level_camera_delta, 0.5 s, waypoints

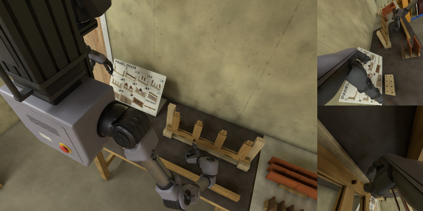R 226 1075 629, -20 10 98, -30 94 -15, 14, tips 15 26 124, 22 67 126, 5 43 74, -11 40 66, -27 38 60. L -319 767 943, -1 100 0, -100 -1 -5, 96, tips 15 12 123, 26 -105 124, 5 -106 125, -16 -106 122, -40 -102 103. Base. Camera 1141, 2 74 67, 100 -2 0

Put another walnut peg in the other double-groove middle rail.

R436484539475535552499t500501500i500499500m500500499r500500500l500500500 B500500500
